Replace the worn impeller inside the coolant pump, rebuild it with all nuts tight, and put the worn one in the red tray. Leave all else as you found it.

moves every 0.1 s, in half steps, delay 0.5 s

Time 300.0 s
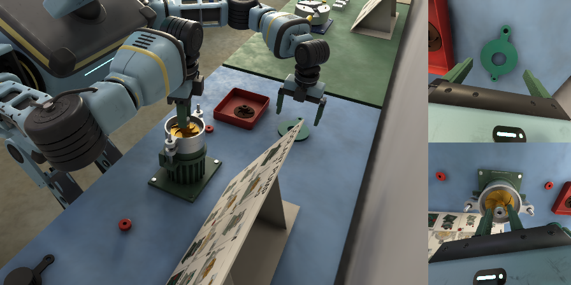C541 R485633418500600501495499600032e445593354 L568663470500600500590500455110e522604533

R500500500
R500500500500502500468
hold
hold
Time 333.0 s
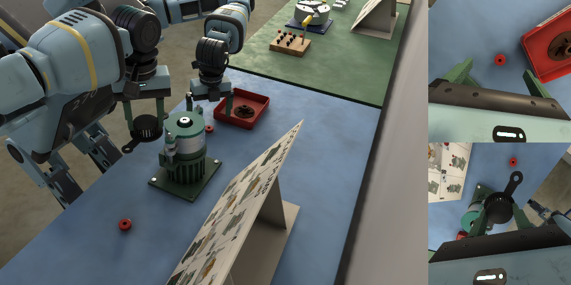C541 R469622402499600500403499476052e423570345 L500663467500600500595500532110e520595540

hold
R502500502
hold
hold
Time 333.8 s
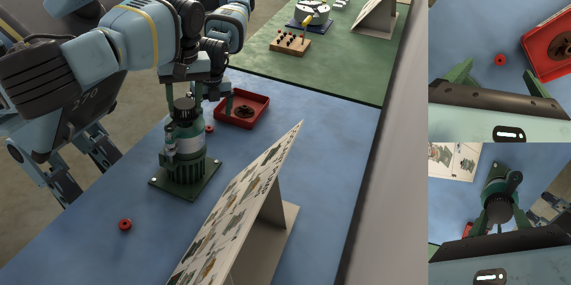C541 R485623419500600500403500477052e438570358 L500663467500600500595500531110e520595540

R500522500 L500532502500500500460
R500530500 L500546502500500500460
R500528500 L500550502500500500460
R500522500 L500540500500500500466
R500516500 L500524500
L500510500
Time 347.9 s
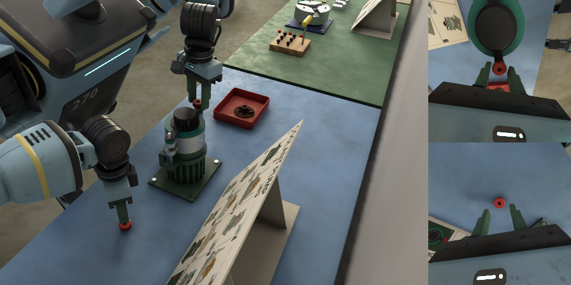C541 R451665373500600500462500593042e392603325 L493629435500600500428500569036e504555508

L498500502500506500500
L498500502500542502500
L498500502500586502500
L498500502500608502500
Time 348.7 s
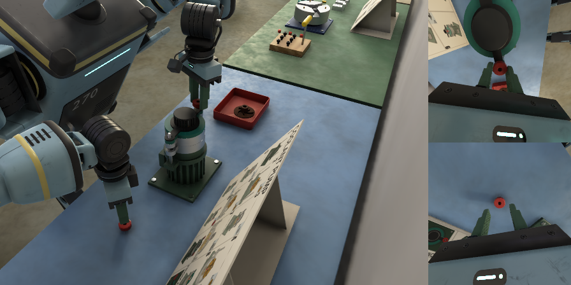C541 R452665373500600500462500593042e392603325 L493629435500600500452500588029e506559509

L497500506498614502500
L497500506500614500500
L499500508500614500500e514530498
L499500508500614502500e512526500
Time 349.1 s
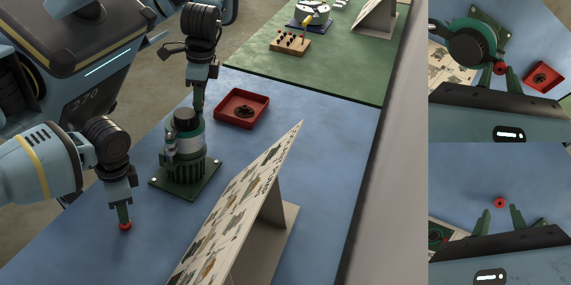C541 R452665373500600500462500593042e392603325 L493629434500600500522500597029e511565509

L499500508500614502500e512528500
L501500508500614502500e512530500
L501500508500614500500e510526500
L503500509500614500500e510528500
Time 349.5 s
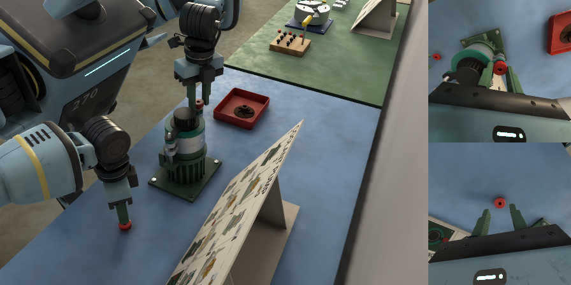C541 R452665373500600500462500593042e392603325 L493629434500600500587500549029e514572508

L503500509500614500500e509526497
L505500509500614500500e509528497
L505500507500614498500e509528497
L505500507498614498500
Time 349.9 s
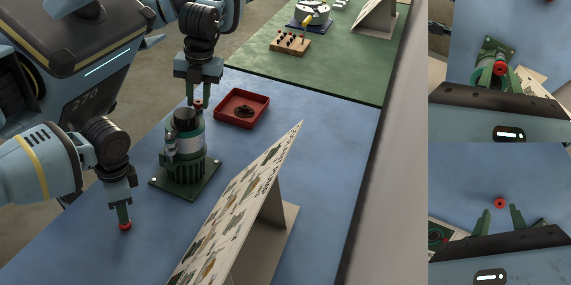C541 R451665373500600500462500593042e392603325 L492629434500600499595500468029e517578508

L505500505498614498500e506522499
L505500505498612500500
L505500505498612500500e504516501
L506500503498614500500
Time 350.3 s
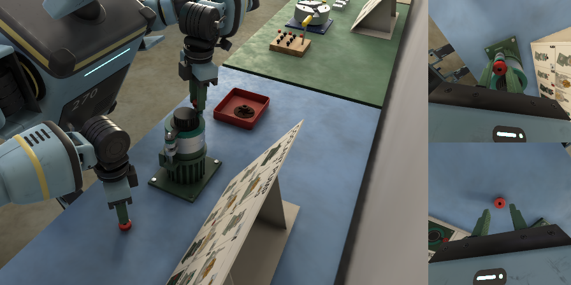C541 R451665373500600500462500593042e392603325 L492630434499600500540500408029e519584507

L506500503496614499500
L504500503496614499500e504522499
L504500501496608499500
R500500500 L504500501498572502500
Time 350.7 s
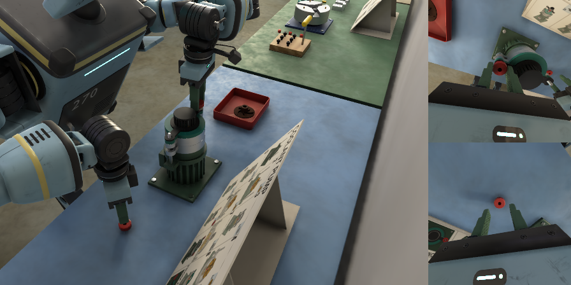C541 R451665373500600500462500593042e392603325 L492630435499600501450500413029e520590505

hold
L502500500
hold
L502500500500500500510
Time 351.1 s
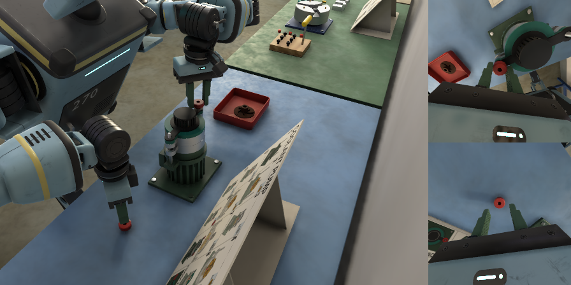C541 R452665373500600500462500593042e392603325 L493630435500600500405500469029e521593504

L502500500500500500508
hold
hold
L500500500500494502500e499494504
L500500500500458502500e496466513
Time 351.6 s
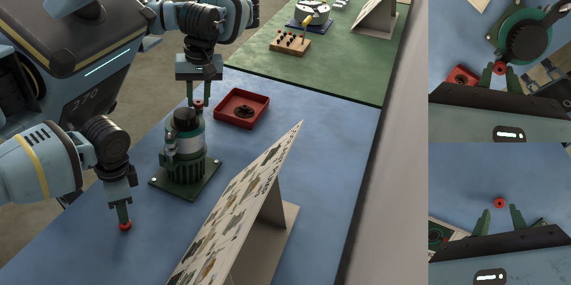C541 R451665373500600500462500593042e392603325 L493630435500600500400500490029e521595504

L500500500500416500500e494458513
L500498500502394498500
L498500500502388500500e495474507
L500500500502388500500
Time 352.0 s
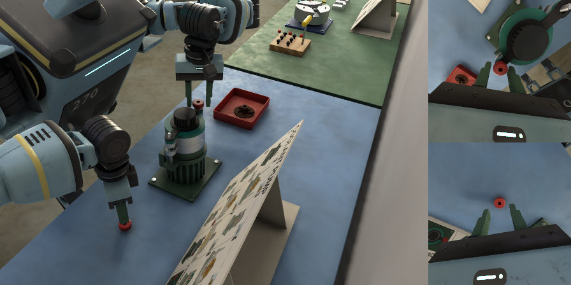C541 R451665373500600500462500593042e392603325 L493630435500600500400500490037e521595504

L500498500502388500500
L500498500500388500500e493476505
L500500500500388498500
L500500500502390500500e491472505
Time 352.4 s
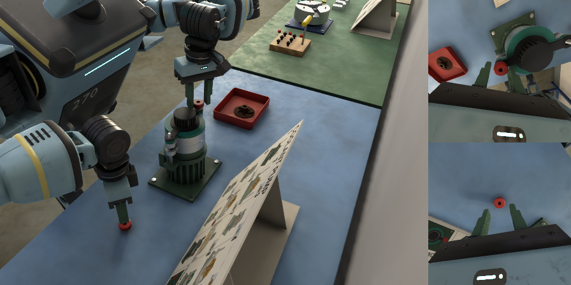C541 R451665373500600500462500593042e392603325 L493630435500600500425500434037e520587506

L500500500502392500500
L500500500502390500500
L500500500502388500500
L500498500502388500500
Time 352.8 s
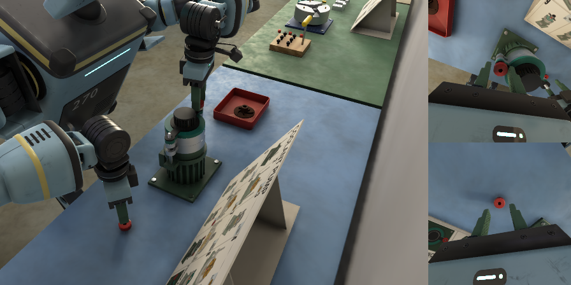C541 R451665373500600500462500593042e392603325 L493630435500600500488500401037e519584507

L500500500502388500500
L500500500502388500500e489472504
L500500500502388500500
L500498500500388498500e485468504
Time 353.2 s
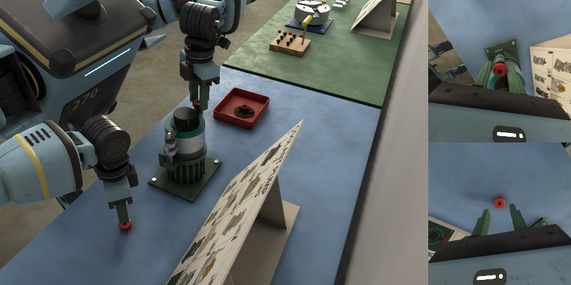C541 R451665373500600500462500593042e392603325 L493630435500600500564500423037e517579508

L500500500502388498500
L500500500502388500500e482466501
L500500500500388500500
L500498500500388500500e479466503
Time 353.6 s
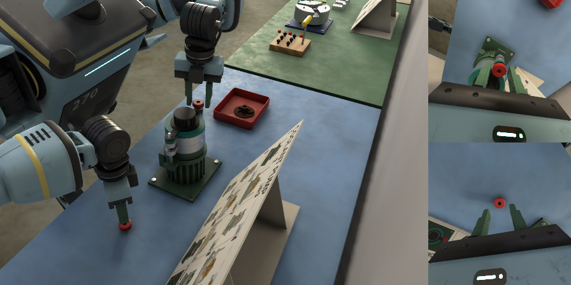C541 R451665373500600500462500593042e392603325 L493630435499600500600501496037e515574509

L500500500502388500500
L500500500502388500500e476466498
L500500500500388500500
L500498500500388500500e470462497
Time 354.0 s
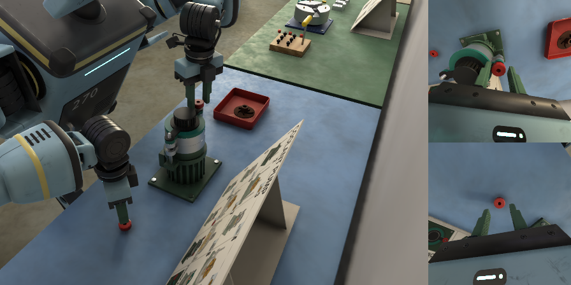C541 R451665373500600500462500593042e392603325 L493630435500600500570500571037e512567509

L500498500502390500500
L500498500502426500500
L500500500500470500500
hold
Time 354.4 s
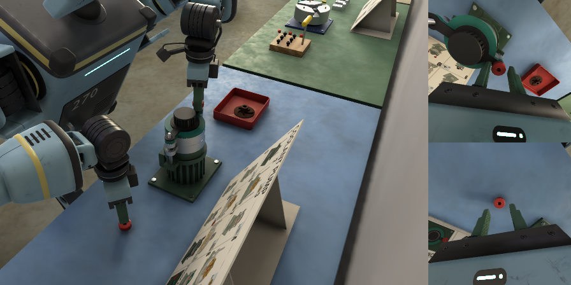C541 R451665373500600500462500593042e392603325 L493629435500600500484500599037e506558509

hold
L500500500500500500463
hold
hold
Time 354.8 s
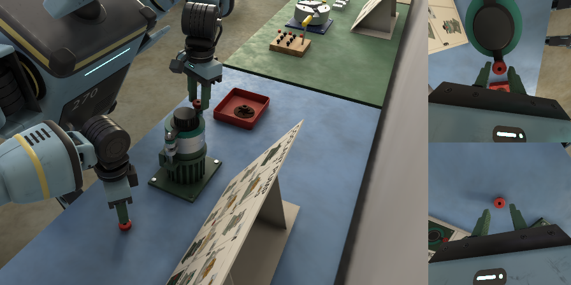C541 R451665373500600500462500593042e392603325 L493629435499600500429499571037e502553508

hold
L500500502500504500500
L498500502500536500500e528534503
L498500502500576498500e560578504
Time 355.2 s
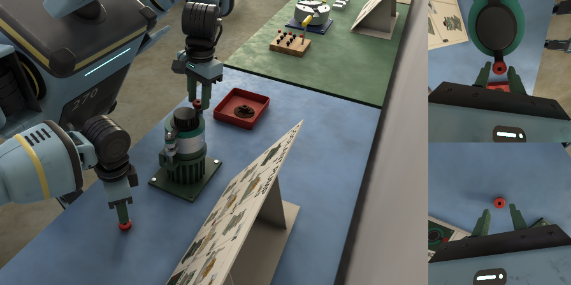C541 R451665373500600500462500593042e392603325 L493629435499600500427500569032e502553508

L498500502500600500500
L498500502500604502500
L497500504500606500500
L497500504500606500500
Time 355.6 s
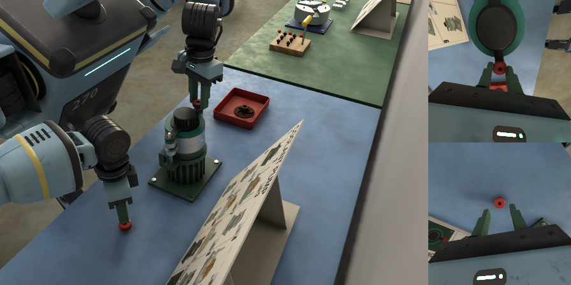C541 R451665373500600500462500593042e392603325 L493629435500600500435500576028e504556509

L497500506500606502500
L497500506502606502500e514530498
L497500506502606502500
L499500508502606502500e510524500
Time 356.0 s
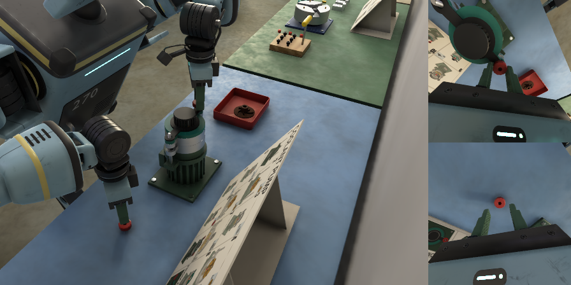C541 R452665373500600500462500593042e392603325 L493629434501600500493500600028e512566509

L499500508500606500500e510526500
L499500508500606500500e508522499
L501500508502606500500e504512499
L501500508502606500500e504512499
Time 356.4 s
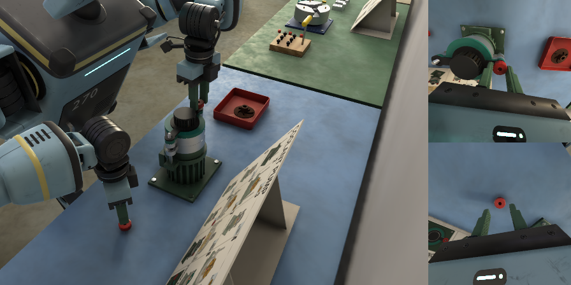C541 R451665373500600500462500593042e392603325 L493629434501600500572500569028e516575508

L503500509502606500500e507520497
L503500509502606500500e507520497
L503500509502606498500
L503500507500606498500
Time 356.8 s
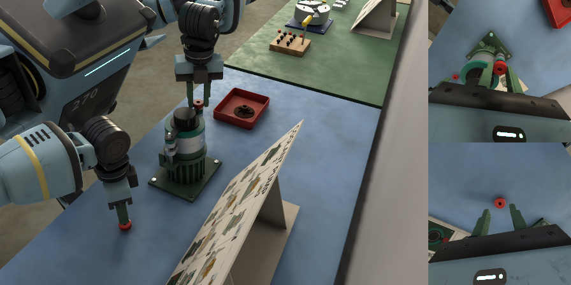C541 R451665373500600500462500593042e392603325 L493629434501600499600499499028e517579508

L505500507500606500500
L505500507500606500500e505520497
L505500507500604498500
L505500505500604498500
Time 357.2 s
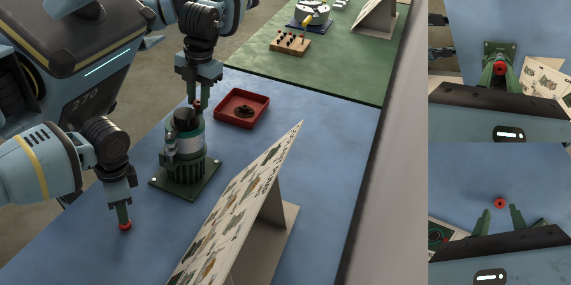C541 R451665373500600500462500593042e392603325 L492629434500600499577500436028e518582507

L505500505500606498500e505520497
L505500505498606500500
L506500503498606500500e502506502
L504500503498606500500e499488508
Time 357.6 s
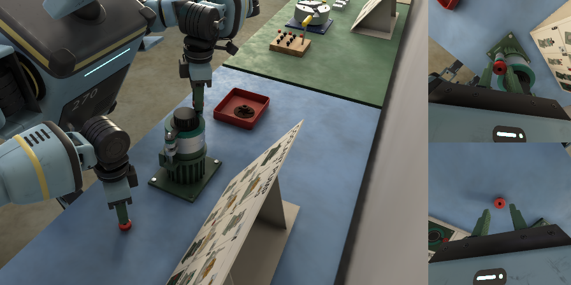C541 R451665373500600500462500593042e392603325 L492629434500600500500500400028e520589506

L504500503498604500500
L504500503500602500500e502512498
L504500503500572500500
L502500502500530500500
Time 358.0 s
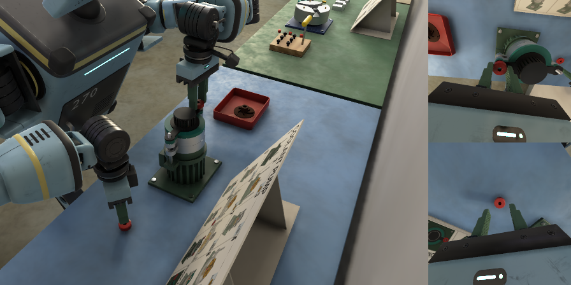C541 R451665373500600500462500593042e392603325 L492629435500600500437500422028e521592505

hold
hold
L502500502500500500510
L502500502500500500508
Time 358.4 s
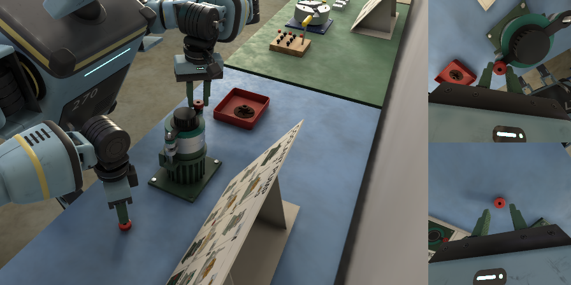C541 R451665373500600500462500593042e392603325 L493630435501600500401501488028e521592505

hold
hold
L500500498500484500500
L500500498500440500500e498488502
